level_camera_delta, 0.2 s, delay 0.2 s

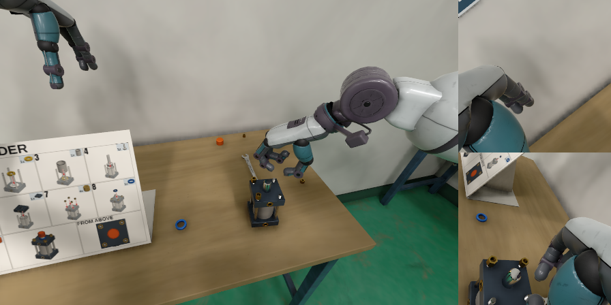R 129 355 372, -1 100 0, -89 -1 45, 10, tips 24 37 133, 26 80 135, 9 54 93. L -360 130 476, 0 100 0, 9 0 -100, 119, tips 21 14 152, 30 -130 154, 6 -130 154. Base. Camera 1363, 0 62 79, 100 0 0

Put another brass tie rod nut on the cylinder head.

R581516570500534500499t500500500i500500500m500500500 L500500500 B500500500
